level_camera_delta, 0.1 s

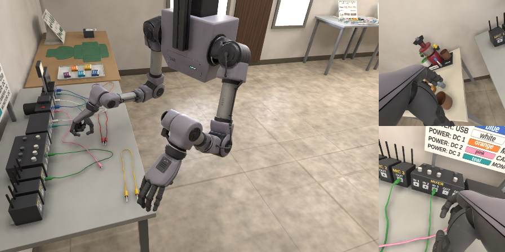R -474 813 1034, 12 94 -33, -98 6 -20, 14, tips 15 26 108, 23 67 110, 5 43 74, -11 40 66, -27 38 59. L -61 635 547, 0 100 0, 68 0 74, 96, tips 15 12 123, 26 -106 124, 5 -106 125, -16 -106 122, -40 -102 103. Base. Camera 897, 4 57 82, 100 -6 0

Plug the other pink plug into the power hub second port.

R502501499500500500500t500500500i500500500m500500500r500500500l500500500 L502500499500500500500t500500500i500500500m500500500l500500500 B489517551
